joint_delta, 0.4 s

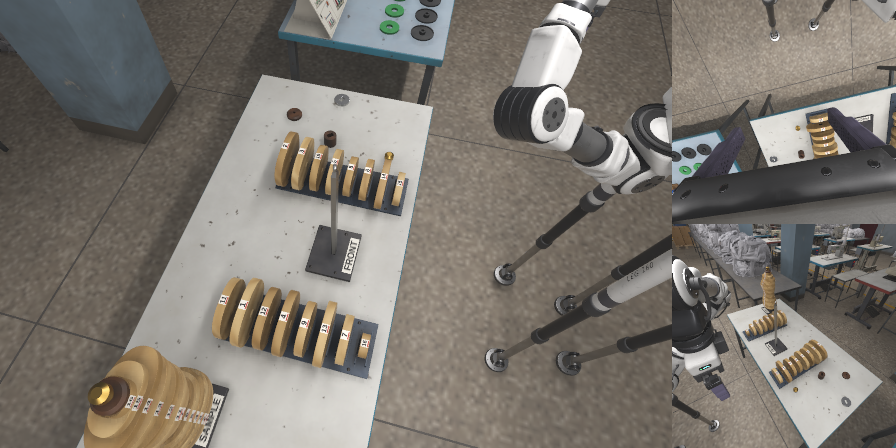R joints -28 117 43 113 42 115 71, 445 -183 520, 0 0 -100, 0 100 0, 110. Torso joints 621. Base. Camera 705 672 1057, 13 -47 -88, -96 -27 1

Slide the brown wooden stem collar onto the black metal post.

R500501499500499500499500 B509449507
